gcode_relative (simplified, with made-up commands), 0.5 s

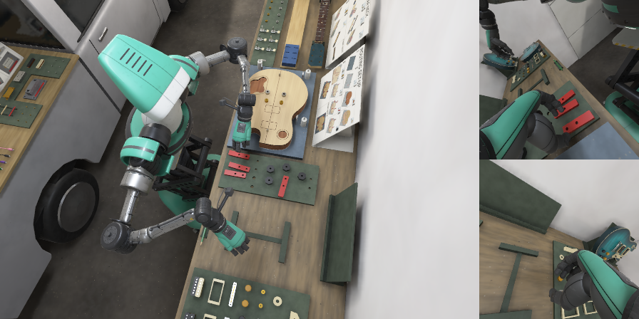R 454 -417 207, 0 0 -100, 91 -42 0, 28, tips 15 25 124, 21 68 125, 4 69 125, -12 69 122, -27 71 109. L 351 17 102, -1 0 -100, 6 100 0, 40, tips 15 -19 124, 24 -74 126, 6 -74 125, -10 -40 66, -22 -39 60. Base. Camera 589 -599 1303, -17 40 -90, 97 22 -8

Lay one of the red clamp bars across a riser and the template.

T1 G91 G1 X0.0 Y0.0 Z0.0 A0.0 B0.0 C0.0 S28.1
T2 G91 G1 X2.9 Y-11.7 Z-31.2 A0.3 B-0.3 C0.7 S40.1
